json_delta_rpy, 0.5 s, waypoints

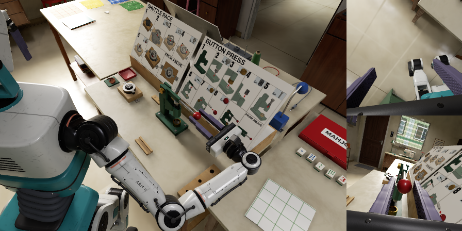R 282 -516 193, 71 70 0, 69 -71 14, 40. L 379 225 343, 0 0 -100, 0 -100 0, 128. Base. Camera -284 -491 833, 65 8 -75, 12 -99 0

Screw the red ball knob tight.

{"right": {"position": {"x": -0.1, "y": -0.8, "z": -0.3}, "rotation": {"roll": 0.1, "pitch": 0.1, "yaw": 0.0}, "grip": 0.24}, "left": {"position": {"x": -0.6, "y": -0.1, "z": -0.1}, "rotation": {"roll": 0.0, "pitch": -0.1, "yaw": 0.0}}}
